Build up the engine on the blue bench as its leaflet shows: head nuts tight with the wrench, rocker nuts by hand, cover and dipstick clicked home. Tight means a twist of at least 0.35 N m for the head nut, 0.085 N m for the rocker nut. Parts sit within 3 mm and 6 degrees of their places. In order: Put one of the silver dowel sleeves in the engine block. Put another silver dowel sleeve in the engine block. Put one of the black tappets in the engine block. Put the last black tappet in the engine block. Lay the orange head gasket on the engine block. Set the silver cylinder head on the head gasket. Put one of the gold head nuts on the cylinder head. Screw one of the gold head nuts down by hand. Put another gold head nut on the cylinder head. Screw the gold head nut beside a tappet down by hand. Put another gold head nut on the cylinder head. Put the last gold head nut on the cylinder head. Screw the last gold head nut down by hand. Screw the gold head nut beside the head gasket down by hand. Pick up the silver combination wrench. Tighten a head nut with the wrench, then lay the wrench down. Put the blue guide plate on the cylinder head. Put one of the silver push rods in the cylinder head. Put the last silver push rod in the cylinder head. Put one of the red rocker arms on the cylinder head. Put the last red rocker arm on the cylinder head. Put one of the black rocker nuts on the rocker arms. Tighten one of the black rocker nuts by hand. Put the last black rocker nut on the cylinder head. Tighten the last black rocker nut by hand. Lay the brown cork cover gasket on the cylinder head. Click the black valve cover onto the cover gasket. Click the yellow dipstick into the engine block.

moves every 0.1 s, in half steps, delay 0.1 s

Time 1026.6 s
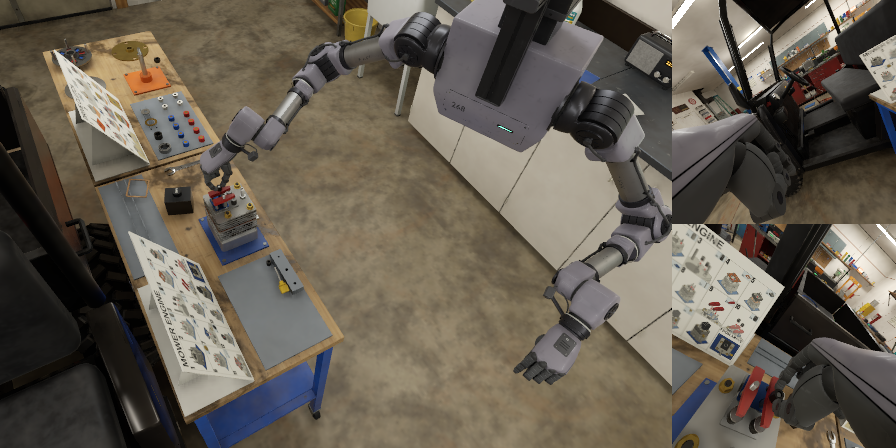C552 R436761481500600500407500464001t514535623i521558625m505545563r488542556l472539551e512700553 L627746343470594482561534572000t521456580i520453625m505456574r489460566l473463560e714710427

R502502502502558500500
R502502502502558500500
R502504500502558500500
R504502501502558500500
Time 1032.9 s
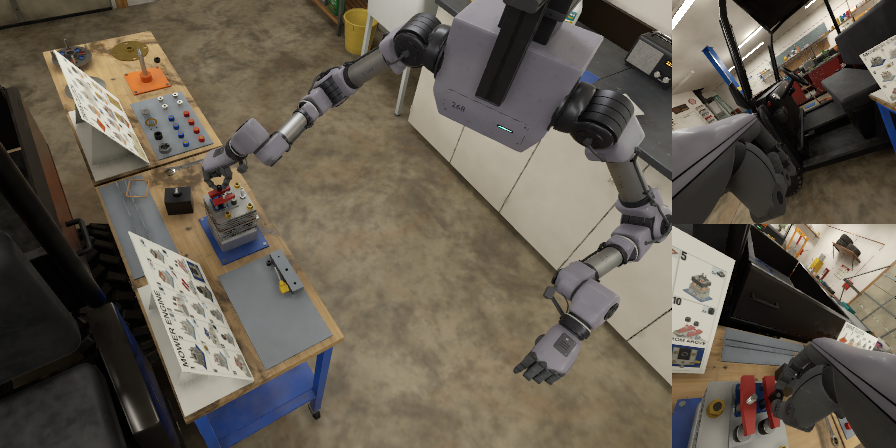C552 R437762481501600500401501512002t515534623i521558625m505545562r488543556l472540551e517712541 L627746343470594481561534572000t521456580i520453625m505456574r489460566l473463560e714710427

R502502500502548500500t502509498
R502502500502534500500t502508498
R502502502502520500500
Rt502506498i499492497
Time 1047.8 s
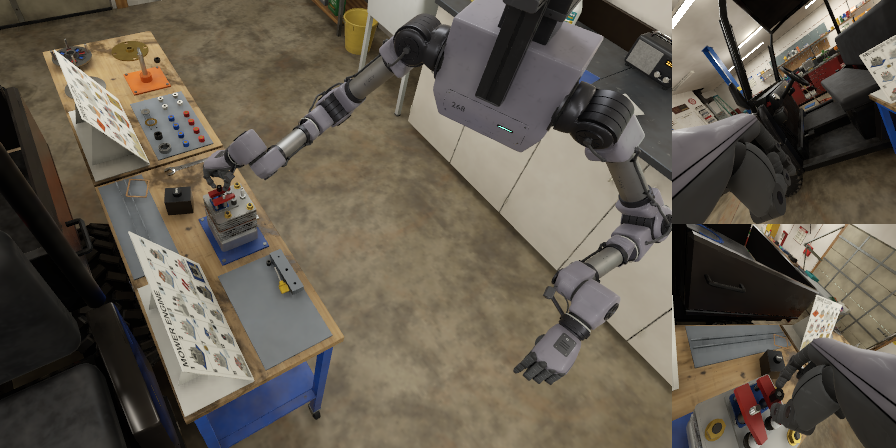C552 R437762481500600500410500543010t514529624i522564625m505545564r488542557l472540551e519720528 L627746343470594482561534572000t521456580i520453625m505456574r489460566l473463560e714710427

R500500500500464500500m500500506r500499506l500499505
R498500502500442500500t500499501m500500504
R496498501500428498500m500500503l500499503
R496498499500420498500
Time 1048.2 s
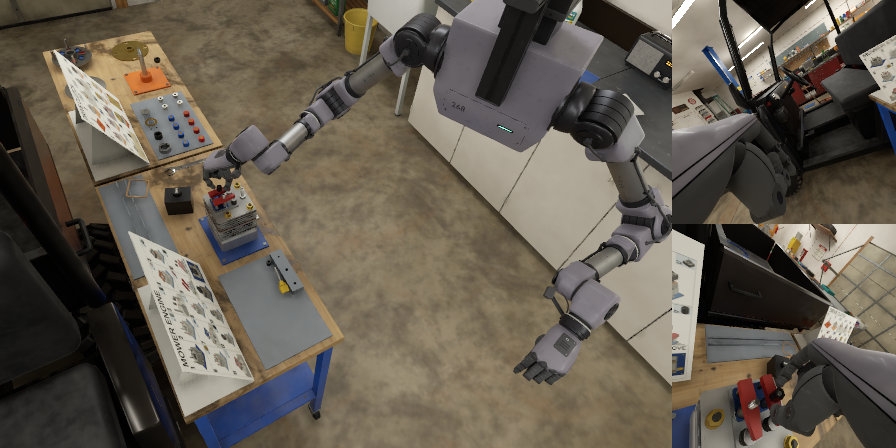C552 R437762481500600501402500521011t514528624i522565625m505544572r489540565l473538558e518716536 L627746343470594482561534572000t521456580i520453625m505456574r489460566l473463560e714710427

R498498498498416500500m500500501r500500501
R500498498498416500500
R498498500498416498500
R496498499498416498500
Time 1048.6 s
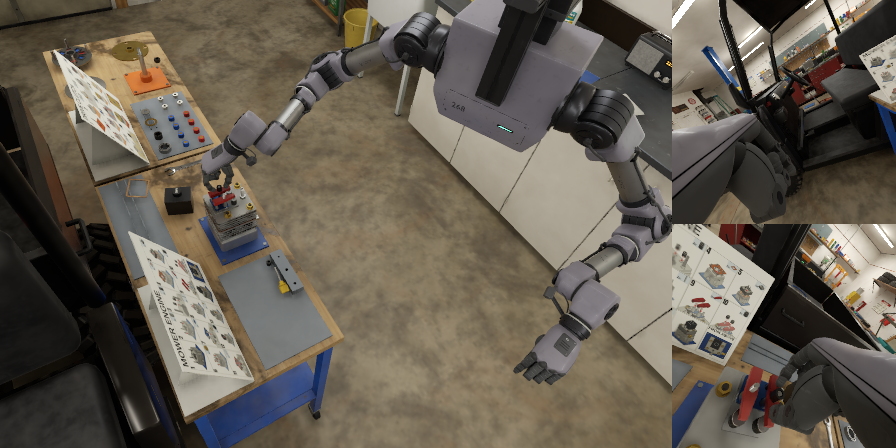C552 R437762481500600502407501464011t514527625i522565625m505543574r489540566l473537559e512702552 L627746343470594482561534572000t521456580i520453625m505456574r489460566l473463560e714710427

R496498499498416498500
R498498498498420498500
R496498499498424498500
R496498499500424498500
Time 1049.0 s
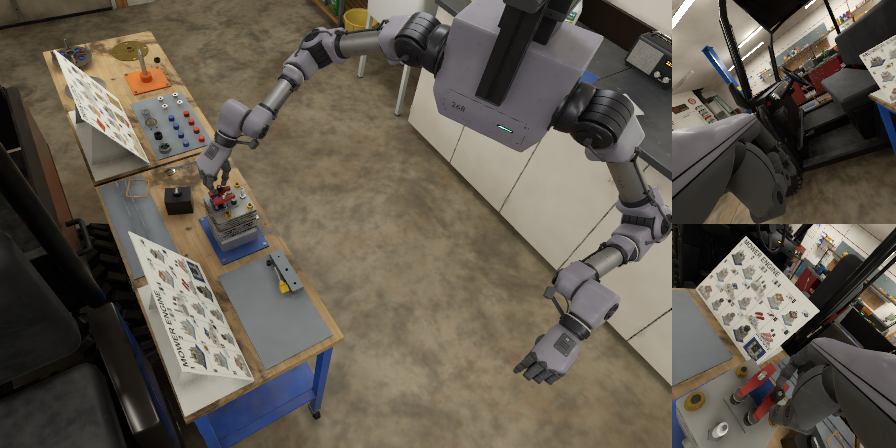C552 R436762481500600501443501418012t514527625i522565625m505543574r489540566l473537559e504688555 L627746343470594482561534572000t521456580i520453625m505456574r489460566l473463560e714710427

R498496498500420498500
R501496496498428498500
R501496496498444498500t500502500i500502501
R502500498500464498500t501505500i500498501
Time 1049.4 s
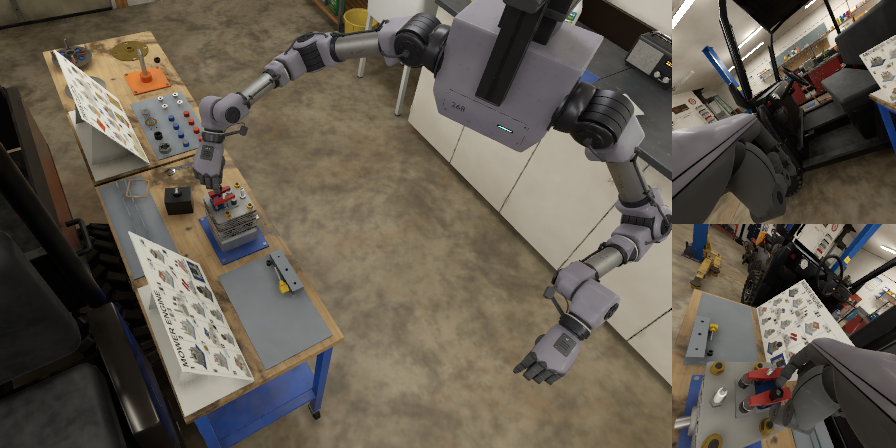C552 R435762481500600501492501400012t514527625i522565625m505543574r489540566l473537559e499689548 L627746343470594482561534572000t521456580i520453625m505456574r489460566l473463560e714710427

R502500498t501506499i500496500
R502500500500496500500t500505500i499494500
Rt500502499i500497499
Rt500506498i499494498m500500499r500501499l500500499
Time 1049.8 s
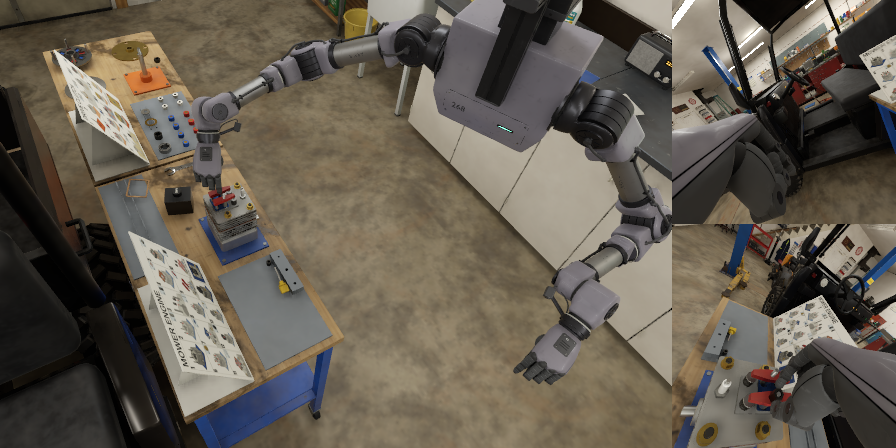C552 R436762480500600501508501400005t515533624i522562626m505543574r489540566l473537559e498692543 L627746343470594482561534572000t521456580i520453625m505456574r489460566l473463560e714710427

Rt501512496i499488496m500500497r500500497l500500497
Rt502514496i499487496
Rm500500497r500500497
R498500500500508500500m500500497r500500497l500500498
R498500500500520500500m500500497r500500497l500500498
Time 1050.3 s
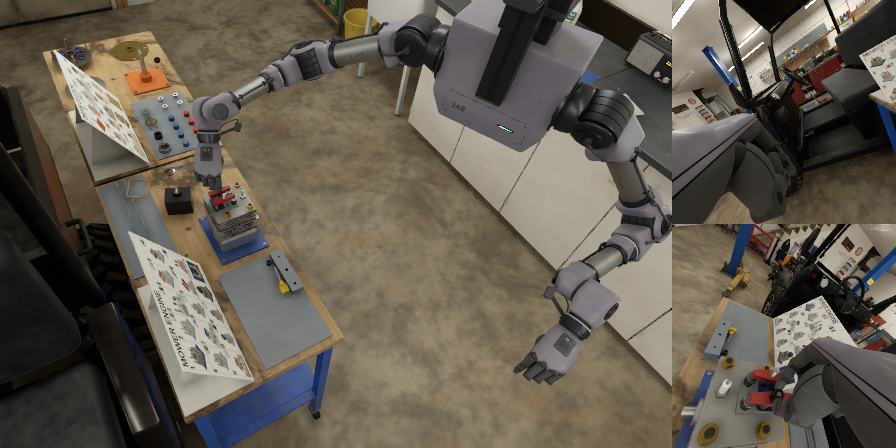C552 R436762480500600501508501400000t514536624i521559625m505543571r489540563l473537556e498692543 L627746343470594482561534572000t521456580i520453625m505456574r489460566l473463560e714710427

R498500502500534500500t502511497i499490496m500500497r500500497l500500498
R498500502500546500500t502509497i499491496m500500497r500501497l500501498
R498500502500552500500t502508498i499492497m500500497l500501498
R498502502500552502500t502507498m500500497r500501498l500501498
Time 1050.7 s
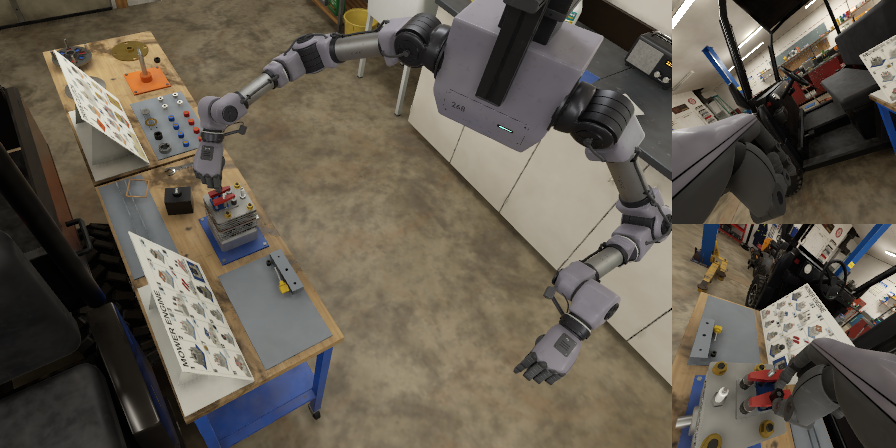C552 R436762480501600501486501401000t514536624i522559625m505543567r489540559l473538554e500688549 L627746343470594482561534572000t521456580i520453625m505456574r489460566l473463560e714710427

R500502502500554502500t502509497i499490497m500500497r500501498l500501498
R500502500500552500500m500501498
R500502500500554500500r500501499l500501499
R500502500500554500500m500501499r500501499l500501499
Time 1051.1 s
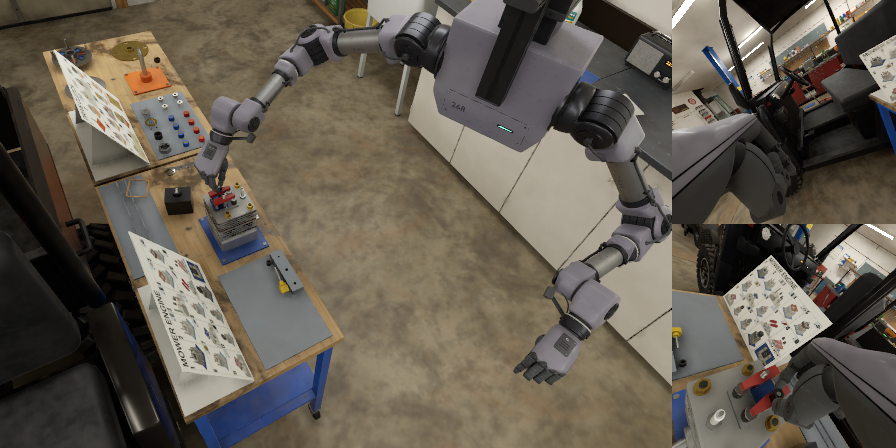C552 R436762481501600501451501413001t515536624i522559625m505544563r488542557l472539551e503687555 L627746343470594482561534572000t521456580i520453625m505456574r489460566l473463560e714710427

R500502502500554502500i499492497
R500502502500554502500t502509498i500493498
R500502502500554502500t502508498i500494498
R500502502500554500500
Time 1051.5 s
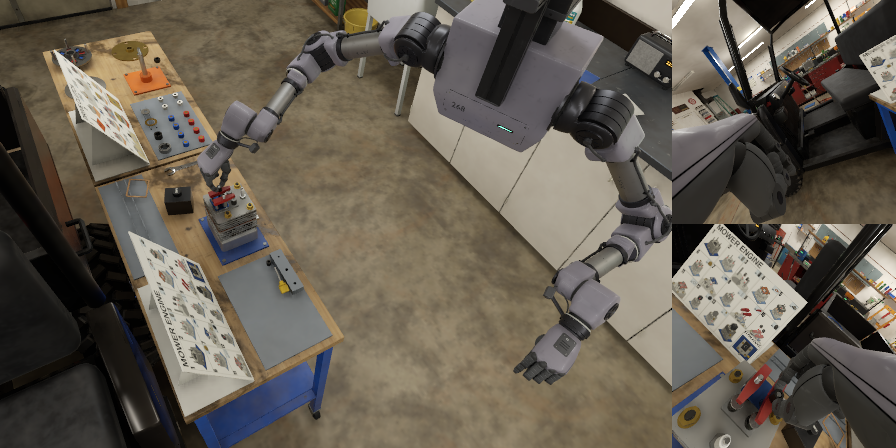C552 R436762481500600501422501437001t514535624i521558625m505545563r488543556l472540551e508693556 L627746343470594482561534572000t521456580i520453625m505456574r489460566l473463560e714710427

R500502502500554500500t502507498i500495498
R500502502500556500500t502506498i500496498m500500501l500500501
R502502502502554500500t502505499i500497499r500500501
R502502502502554500500t502506498i500496499m500500502
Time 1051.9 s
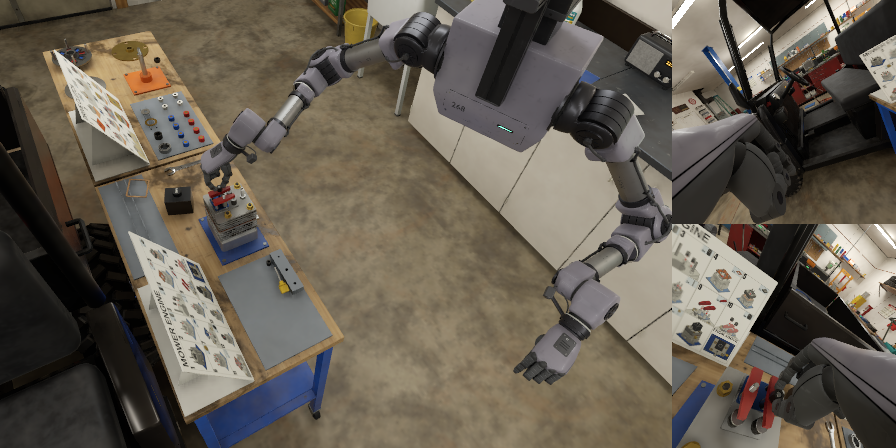C552 R436762481500600500404500471002t514535624i521559625m505545563r488543556l472540551e513703551 L627746343470594482561534572000t521456580i520453625m505456574r489460566l473463560e714710427

R502502500502554500500t502510497i499491497m500500501
R502502500502554500500t503511497
R502502500502552500500i499490497m500500499r500500499
R502502502502552500500i499491497
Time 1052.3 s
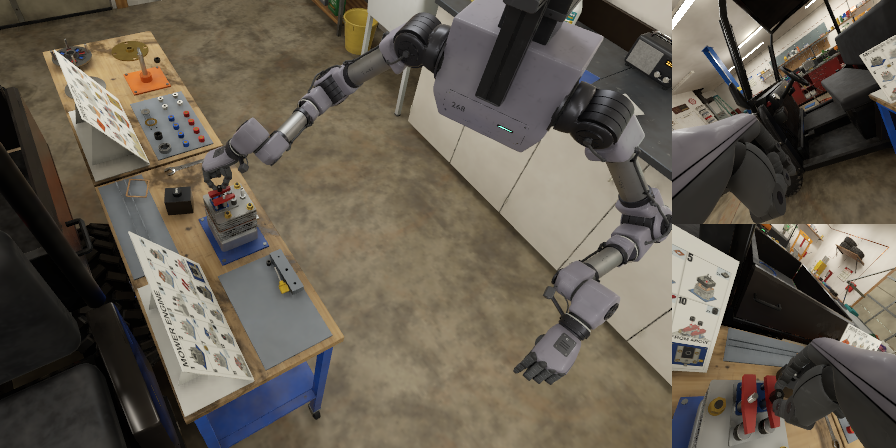C552 R437762481501600500400501509001t513535624i521559625m505545564r488543557l472540551e517713541 L627746343470594481561534572000t521456580i520453625m505456574r489460566l473463560e714710427

R502502502502546500500t504509497l500500499
R502502500502534500500t504508498i499493498m500500499
R502502500502520500500t505506498i500494498
R502502500500510500500t505505499i499495498m500500501r500500501l500500501
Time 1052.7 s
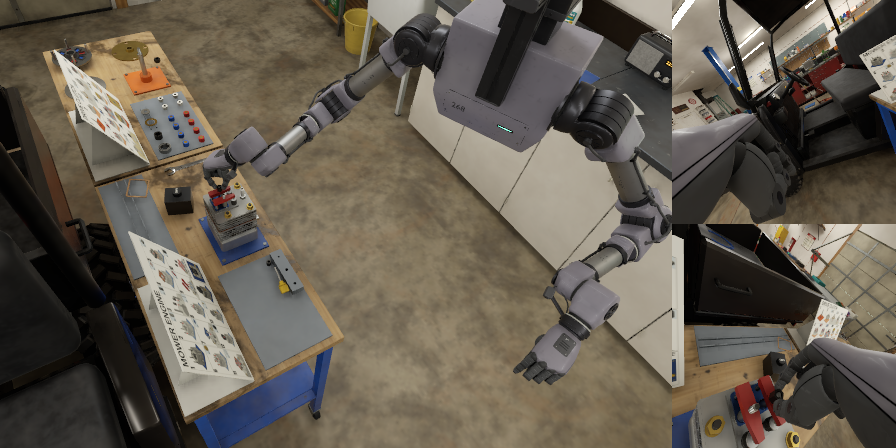C552 R437762481501600500408500539001t513536624i522559625m505545563r488543556l472540551e519719530 L627746343470594482561534572000t521456580i520453625m505456574r489460566l473463560e714710427

R500502498t505504499i500496498m500500502r500500502
Rm500500503r500499502l500499502
Rt503507498i499493498
Rt504511497i499489497m500500499
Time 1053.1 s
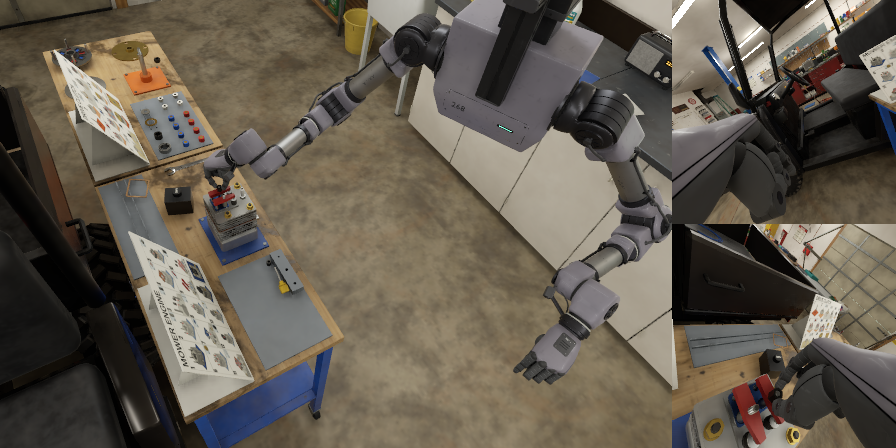C552 R437762482501600500410500544001t514535624i522559625m505545565r488542557l472540552e519719528 L627747343470594482561534572000t521456580i520453625m505456574r489460566l473463560e714710427

Rt504512496i499487496r500501499l500501499
Ri499489496m500500498
Rt504509497i499491496r500501498
Rt504507498i499493497m500500499l500500499
Rt502504499i500496499r500500499
Rt500501500i500500501m500500501r500500501l500500501
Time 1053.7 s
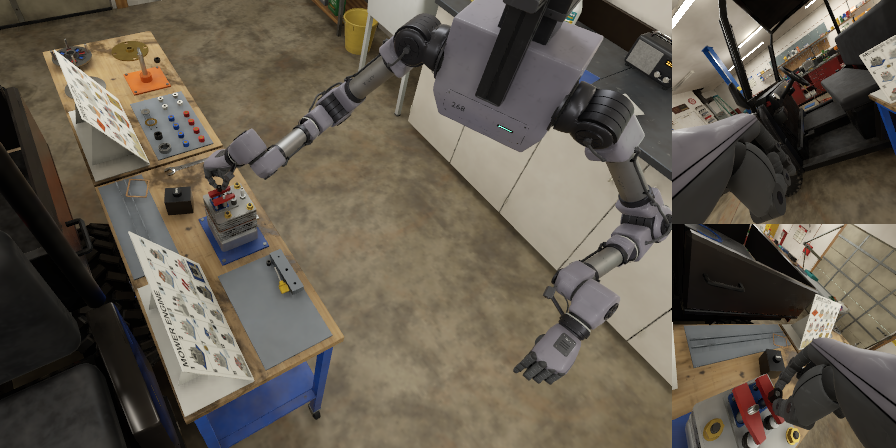C552 R437762482501600501410500544001t514536624i522559625m505545563r488543556l472540551e519719528 L627747343470594482561534572000t521456580i520453625m505456574r489460566l473463560e714710427

Rt500499500m500500501l500500501
Ri500500499
Rt501499500i500500499
Rt501499500i500501499
Rt502495500i501505500
Rt502493500i500506500m500499505r500498504l500498503
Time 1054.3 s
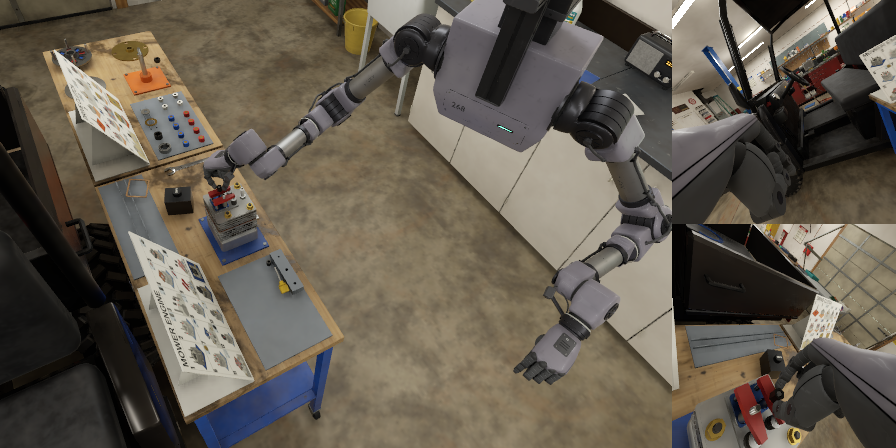C552 R437762481501600500410500543004t513533624i522561625m505545564r488543557l472540552e519720528 L627746343470594482561534572000t521456580i520453625m505456574r489460566l473463560e714710427

Rt502493500i500504500m500499507r500499505l500499504
Rt501497500m500499507r500499505l500499505
R500500500500496500500m500500505r500499505l500499504
R500500500500486500500t500501501m500500503l500499503
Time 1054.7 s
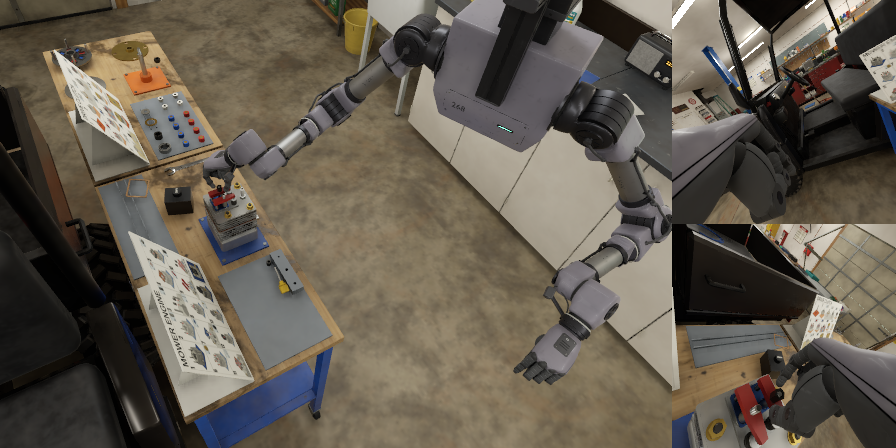C552 R437762481501600500410501543012t515527624i522566625m505543571r488541562l473539557e519720528 L627746343470594482561534572000t521456580i520453625m505456574r489460566l473463560e714710427

R500500502500476500500m500500502r500499503l500499502
R498500502500470500500
R498500500500466500500m500500501
R498500500500464500500
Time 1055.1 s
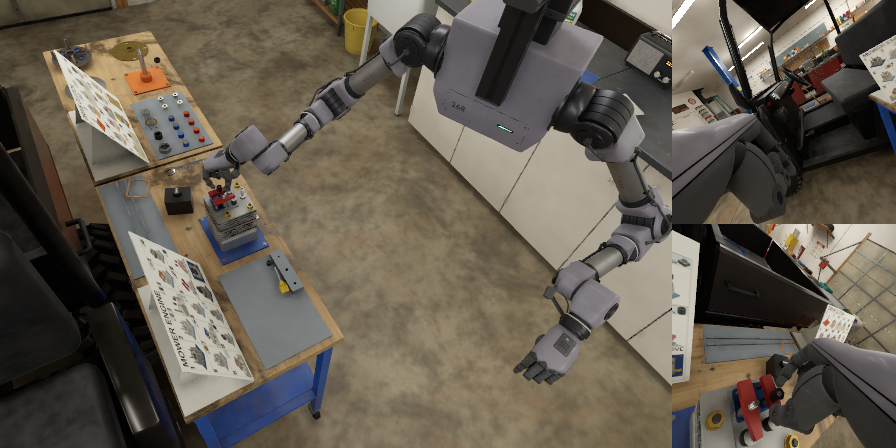C552 R437762481501600501404500527012t515528625i522566625m505543574r489540566l473537559e518718533 L627746343470594482561534572000t521456580i520453625m505456574r489460566l473463560e714710427

R500500500500464500500
R500500500500464500500
R498500500498470500500
R498500500498476500500
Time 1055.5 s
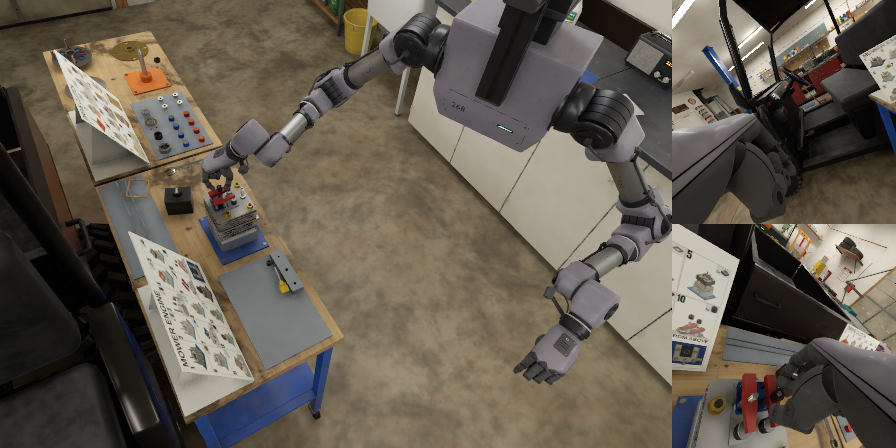C552 R437762481500600501400500502012t515528625i522566625m505543574r489540566l473537559e517713541 L627746343470594482561534572000t521456580i520453625m505456574r489460566l473463560e714710427

R500498500500484500500
hold
R500500500
hold
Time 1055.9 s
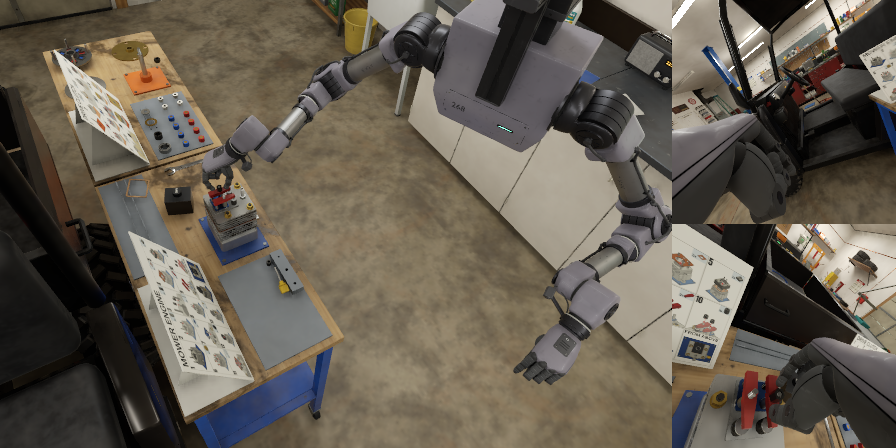C552 R437762481500600501400500492012t515528625i522566625m505543574r489540566l473537559e516710545 L627746343470594482561534572000t521456580i520453625m505456574r489460566l473463560e714710427

Rt500504500i500498501
Rt500506500i500497501
Ri500496500
Rt500505500i499493500
Rt500504498i499494498
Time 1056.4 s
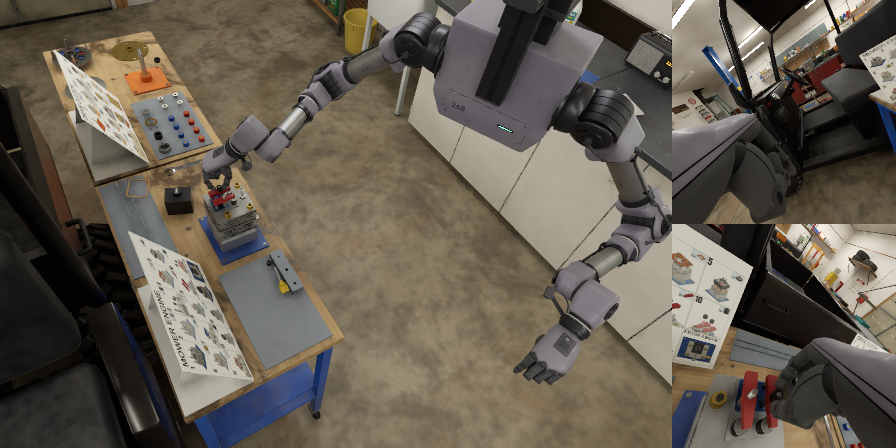C552 R437762481500600501400500492005t515533625i522563626m505543574r489540566l473537559e516710545 L627746343470594482561534572000t521456580i520453625m505456574r489460566l473463560e714710427

Rt501512496i499488496m500500498r500500498l500500498
Rt500502500i500498500m500501500r500500501l500500501
Rt501503499i500496499r500500501l500500501
R500500500500504500500t501511497i499489496m500500499r500500499l500501499
R500502500500510500500t502517494i498483493m500500497r500500497l500500497
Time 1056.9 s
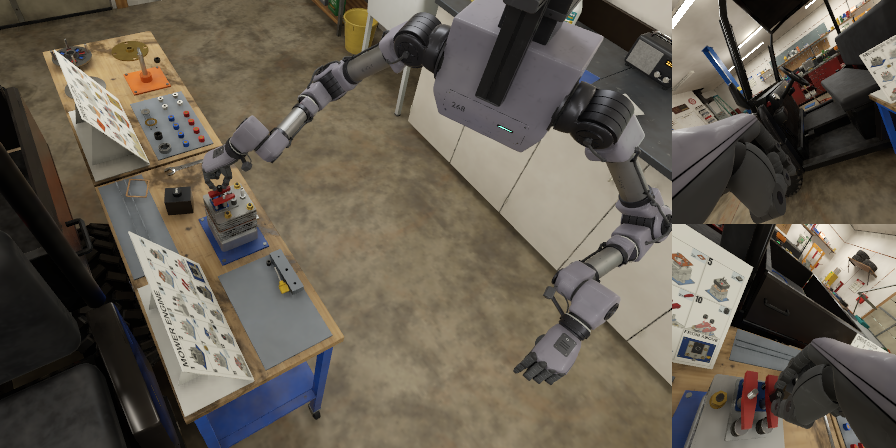C552 R437762481500600501400500492002t515534625i522559626m505544574r489540566l473537559e516710545 L627746343470594482561534572000t521456580i520453625m505456574r489460566l473463560e714710427

R502500500500516500500t502514495i499486495
R502500500500522500500t503513496i499488496m500500497r500500497l500500498
R500500500500526500500t503512497m500500497r500500497l500500498
R500502500500528500500t503510497i499489496m500500497l500500498
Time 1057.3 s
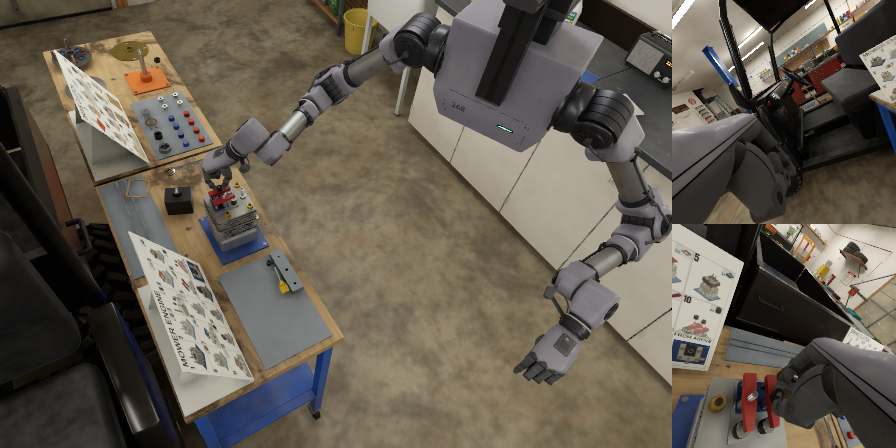C552 R437762481500600501400500503000t514536624i521558625m505544571r489540563l473537556e517712542 L627746343470594482561534572000t521456580i520453625m505456574r489460566l473463560e714710427

R502502502500528500500t503509497i499491496m500500497r500500497l500500498
R502502502500528500500t504507498i499494498m500500497l500501498
R502502502500528500500t504505499i499495498m500500497r500501498l500501498
R502500502502528500500t505506499i500493498
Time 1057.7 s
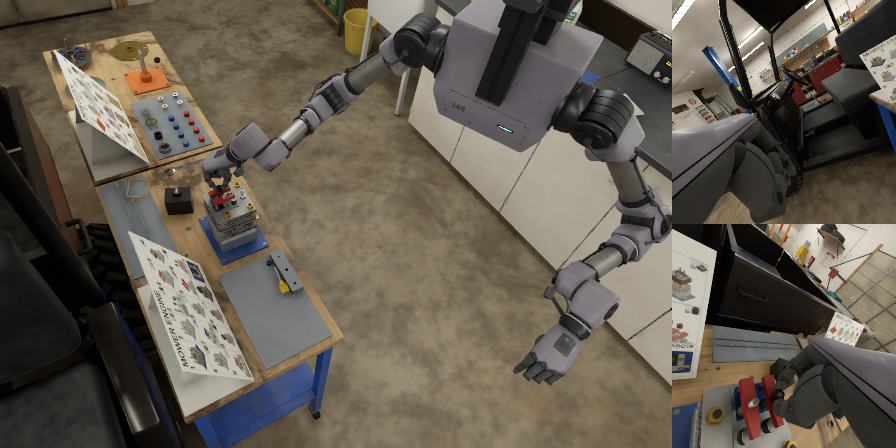C552 R437762481500600500403500522001t513535624i521558625m505544567r489540559l473538554e518716536 L627746343470594482561534572000t521456580i520453625m505456574r489460566l473463560e714710427

R502502502502528500500t505507498i499492497r500501499l500501499
R502502498500528500500m500501499r500501499
R501502496500528500500i499492497l500501499
R501500496500528500500i499491497r500501499
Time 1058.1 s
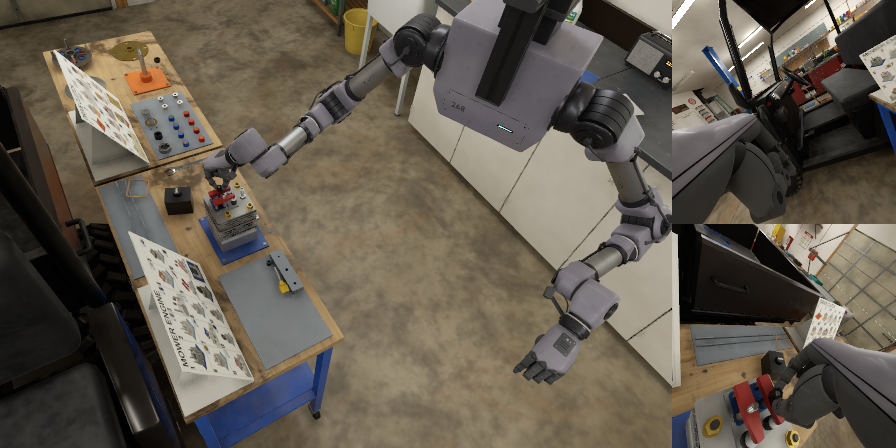C552 R437762482500600501409500541001t514536624i521559625m505544565r488541558l472539552e519719529 L627747343470594482561534572000t521456580i520453625m505456574r489460566l473463560e714710427

R501500496500524500500t504510497i499489496m500500499r500501499
R499500496500518500500t504511497i499488496
R499500494500512500500l500501499
Rt505510497r500500499
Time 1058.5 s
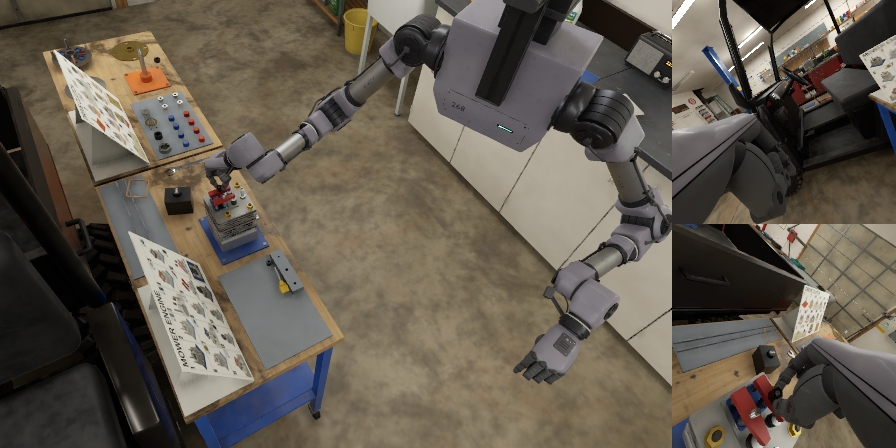C552 R437762482501600501417500556000t513537624i521558625m505545563r488543557l472540552e519721523 L627747343470594482561534572000t521456580i520453625m505456574r489460566l473463560e714710427

Rt506509497i499490496
Rt506507498i499492497m500500499
Rt505505499i499493498
Rt505505499i499494498m500500501r500500501l500499501
hold
Rt505504499
Ri500495498m500499502r500499501l500500501
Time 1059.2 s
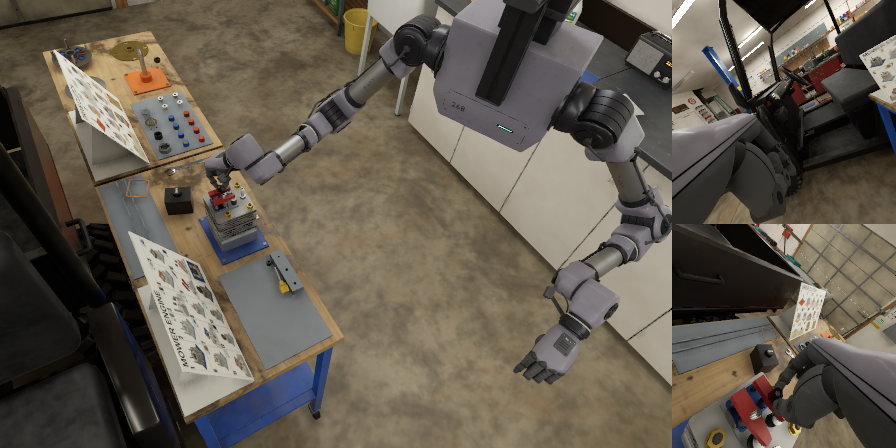C552 R437762482501600501419500558000t513536624i521558625m505545564r488543557l472540552e519721522 L627747343470594482561534572000t521456580i520453625m505456574r489460566l473463560e714710427

Rr500499502l500500502
Rt503502499i500497499m500500501r500500501l500500501
Rt500501500i500499500m500501499r500501499l500500499
Rt500499500i500501500
hold
Rt501499500i500501500
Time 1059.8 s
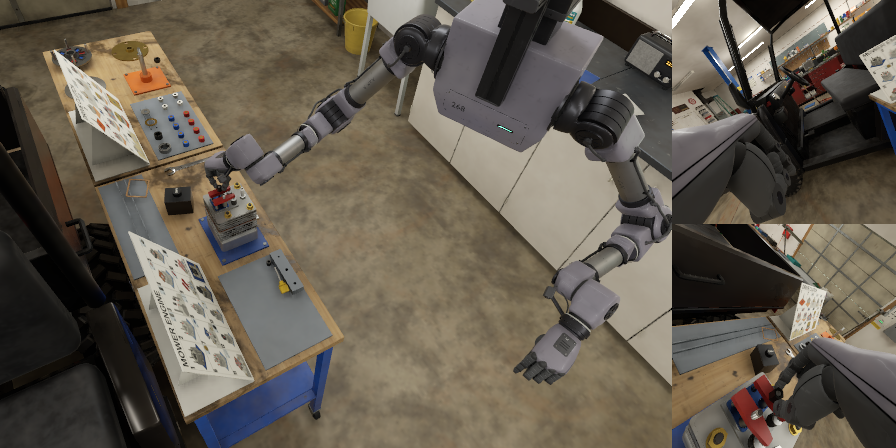C552 R437762481501600501419500558002t512535624i522560626m505545564r488543557l472540552e519721521 L627746343470594482561534572000t521456580i520453625m505456574r489460566l473463560e714710427

Rt501499500
Rt501496500i500504500
R500498500t502493500i501506500m500499504r500498504l500499504
Rm500499507r500498506l501498505
Rt501497500i500502500m500499507r500498507l501498505
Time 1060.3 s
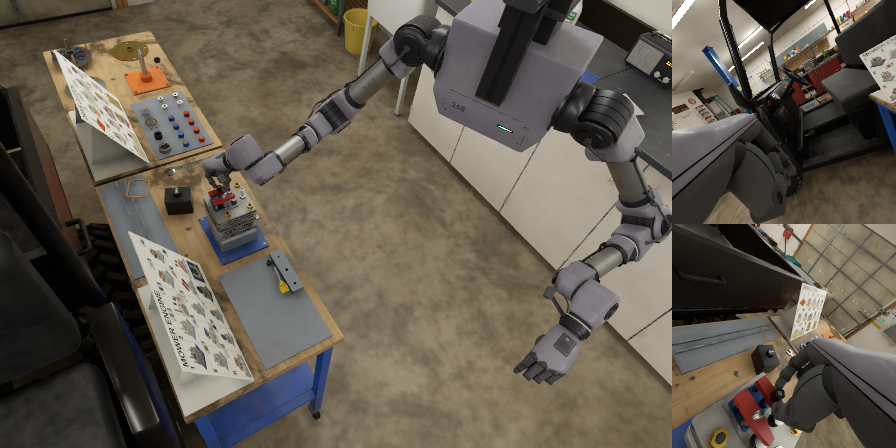C552 R437762481501600501419500558008t514530624i522564626m505545565r488542557l472539552e519721521 L627746343470594482561534572000t521456580i520453625m505456574r489460566l473463560e714710427

Rm500500505r500499505l500499504
Rm500500503r500499503l500500503
R500498500m500500502r500500502
R500490500
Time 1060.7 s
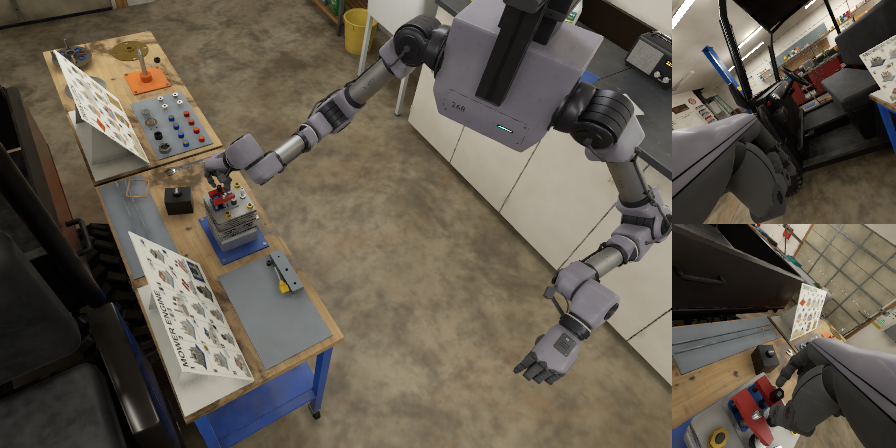C552 R437762481501600501419500558012t515527624i522566626m505544573r489540565l473537558e519721521 L627746343470594482561534572000t521456580i520453625m505456574r489460566l473463560e714710427

R498480500m500500501
R498472500
R503468497
R510468492500504500500
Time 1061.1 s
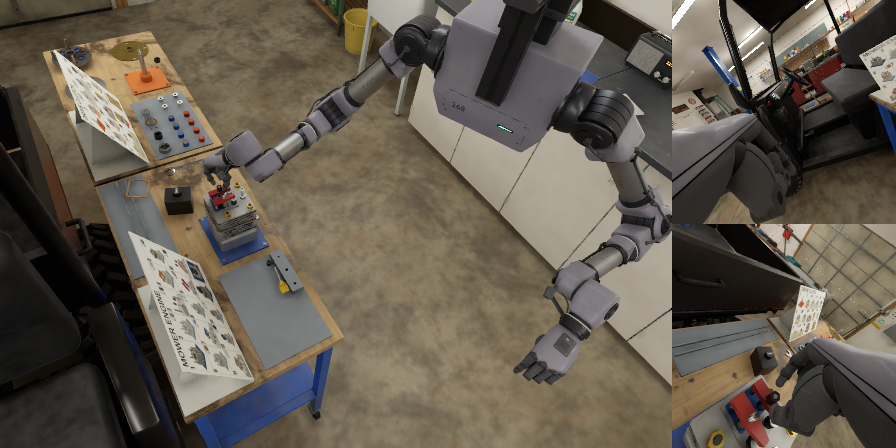C552 R437759481500600501419500558012t515527624i522566626m505544574r489540566l473538559e518720522 L627746343470594482561534572000t521456580i520453625m505456574r489460566l473463560e714710427

R524476480500508500500
R543490462500514500500
R555502449500516500500
R560508444500516498500
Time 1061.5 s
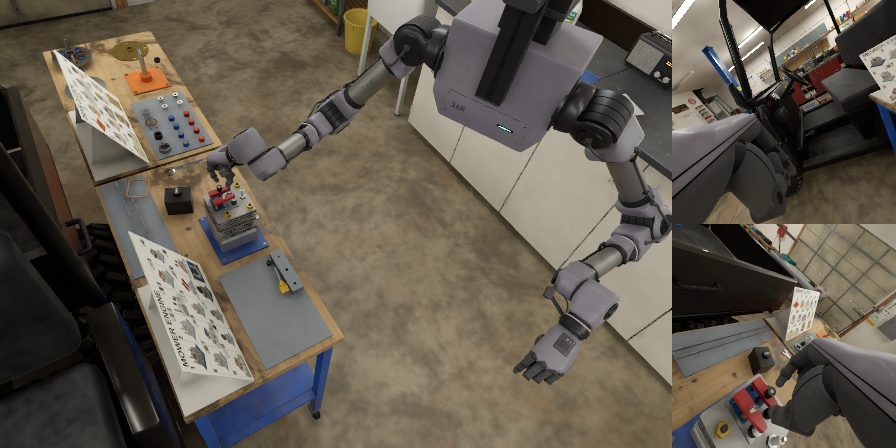C552 R442754477500600500422500563012t515527624i522566626m505544574r489540566l473538559e519722518 L627747343470594482561534572000t521456580i520453625m505456574r489460566l473463560e714710427

R560512444500518498500
R558518447500520500500
R555528453502518500500
R555538460502518500500
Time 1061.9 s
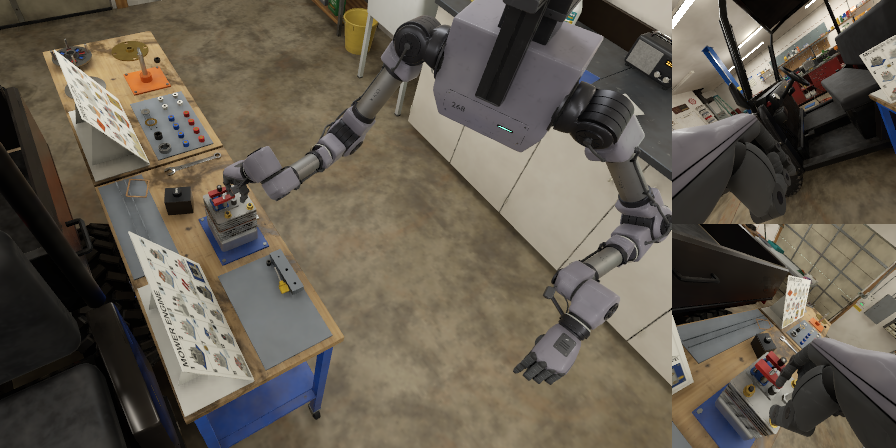C552 R454756466500600500431500572012t515527624i522566626m505544574r489540566l473538559e529728503 L627746343470594481561534572000t521456580i520453625m505456574r489460566l473463560e714711427

R553546462500520500500
R552548464500520500500
R550550467500520500500
R550554467500518500500
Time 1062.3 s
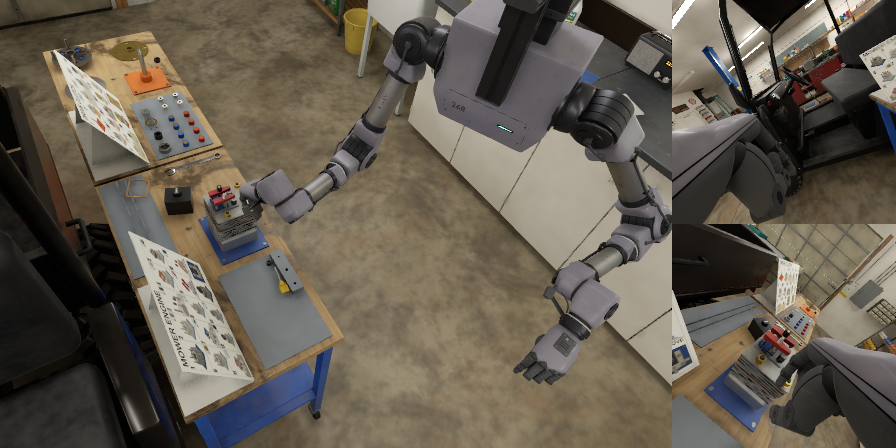C552 R465765458500600501441500581012t515527624i522566626m505544574r489540566l473538559e538730493 L627746343470594481561534572000t521456580i520453625m505456574r489460566l473463560e714710427

R541560471500516500500
R524568480500514500500
R512574489500512500500
R509578492498510500500
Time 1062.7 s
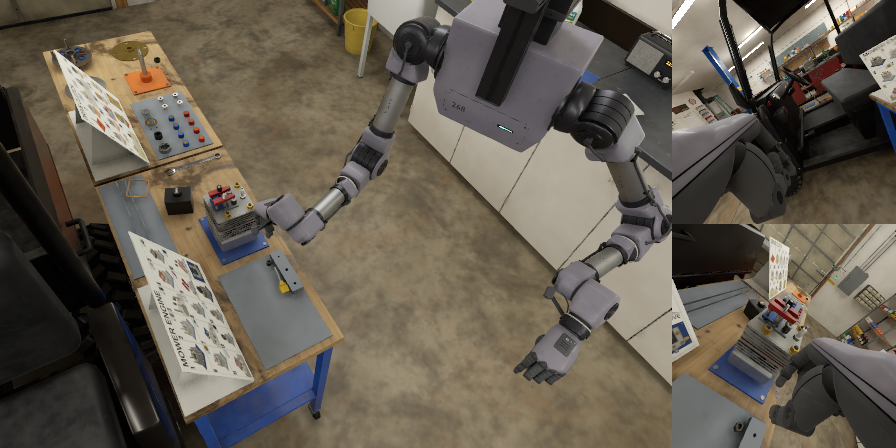C552 R474777452500600501451499587012t515527624i522566626m505544574r489540566l473538559e545731486 L627746343470594482561534572000t521456580i520453625m505456574r489460566l473463560e714710427

R510580492498510500500
R509578492500508500500
R505574495500506500500
R502568498
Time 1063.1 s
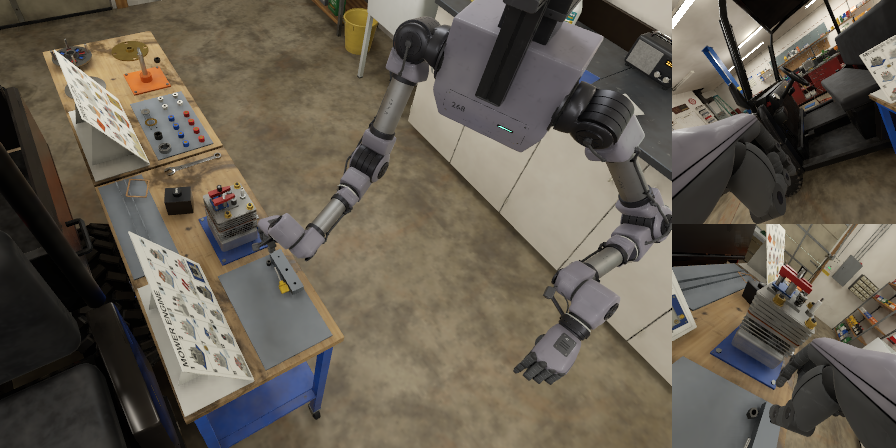C552 R475794450500600501458499591012t515527624i522566626m505544574r489540566l473538559e544729482 L627746343470594482561534572000t521456580i520453625m505456574r489460566l473463560e714710427

R500554500
R500540502
R500524500
hold
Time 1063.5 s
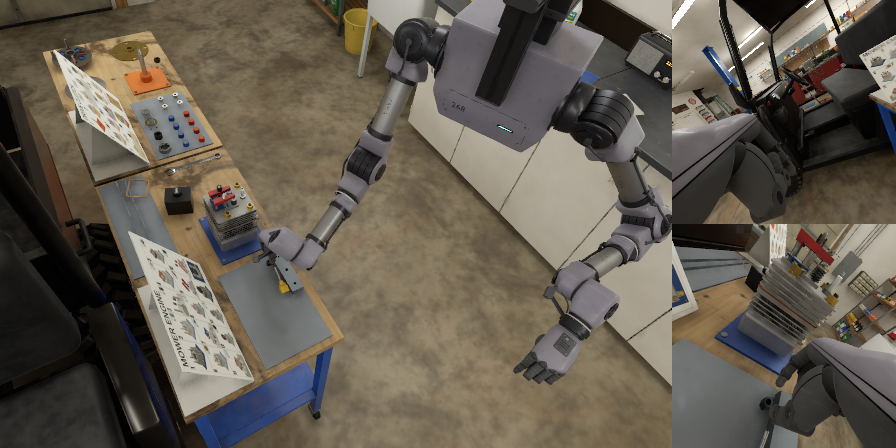C552 R476805450500600501459499591012t515527624i522566626m505544574r489540566l473538559e542727478 L627746343470594482561534572000t521456580i520453625m505456574r489460566l473463560e714710427

hold
hold
hold
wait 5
R500504500500496500500i500499500
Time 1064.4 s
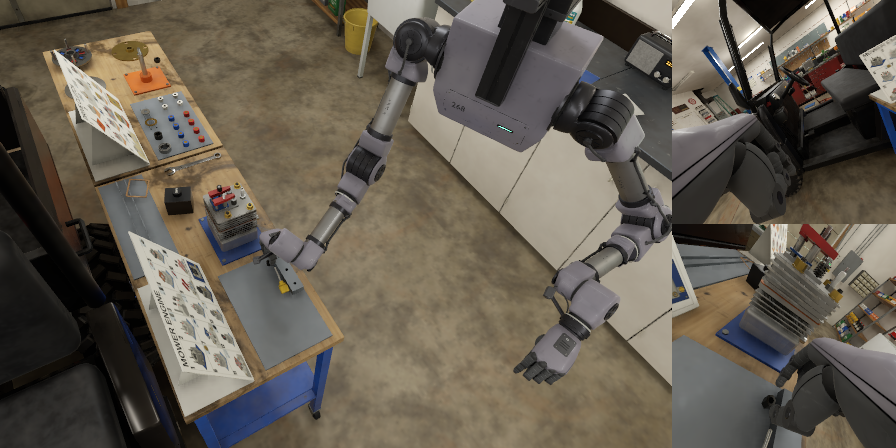C552 R476807450500600500459500591012t515527624i522566626m505544574r489540566l473538559e542727477 L627746343470594482561534572000t521456580i520453625m505456574r489460566l473463560e714710427

R500506500500492500500t501504499i500494498m500500499r500500499l500500499
R502508500500488500500t501500500i500499500m500499500r500500501l500500501
R502510500500486500500t501502500i500498500m500500499r500499500l500500501
R502514500500488500500t501505499i500496499m500500497r500500498l500500498
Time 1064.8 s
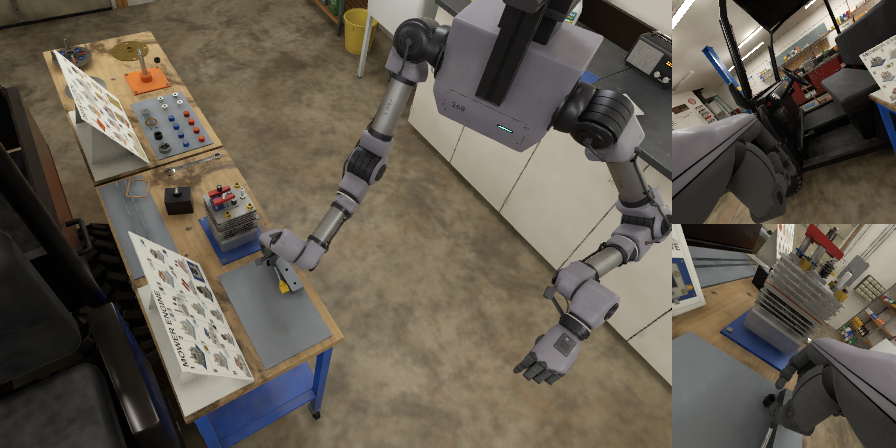C552 R476808450500600501453500588009t515529624i522563625m505543574r489540566l473538559e542727478 L627746343470594482561534572000t521456580i520453625m505456574r489460566l473463560e714710427

R500516500t499500500i500501500m500500501r500500499l500499500
R500516498t499498501r500500501l500500501
R500516498m500500502l500500501
R500512500r500500501
